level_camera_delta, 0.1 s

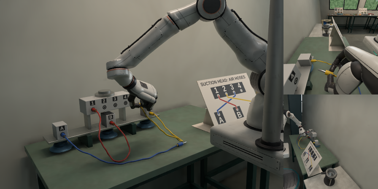R -16 318 1162, -16 84 51, 97 3 26, 0, tips 24 51 154, 26 79 156, 9 64 89, -15 61 79, -32 59 72. Base. Camera 490, -1 21 98, 100 4 0

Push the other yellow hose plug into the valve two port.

R459500465488486503500t504524488i505477486m500500500r500500499l501500499 B500500500
